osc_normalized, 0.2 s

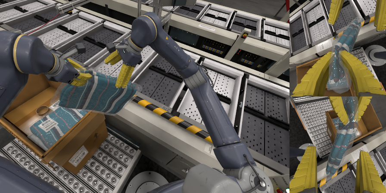R 552 131 586, 1 58 -81, 97 19 14, 110. L 554 247 602, 44 -36 -82, -84 -48 -24, 7. Camera 124 141 1004, 55 -22 -81, -28 -96 7

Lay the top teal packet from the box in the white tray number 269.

[0.002, 0.137, -0.172, 0.000, 0.000, 0.000, -1.00, 0.000, 0.001, 0.000, 0.000, 0.000, 0.000, 0.92]
